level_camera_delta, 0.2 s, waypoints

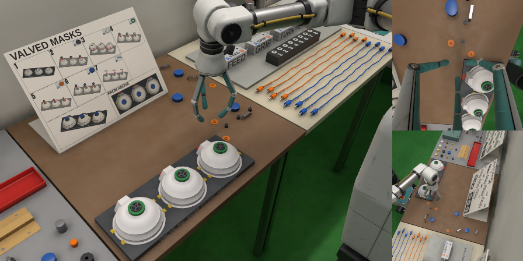R 39 632 781, 0 100 0, 33 0 -94, 52, tips 0 -33 200, 28 16 200, -28 16 200. Base. Camera 719, 0 67 74, 100 0 0

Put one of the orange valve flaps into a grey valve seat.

R518523552500490500501t500500500i500500500m500500500 B500500500
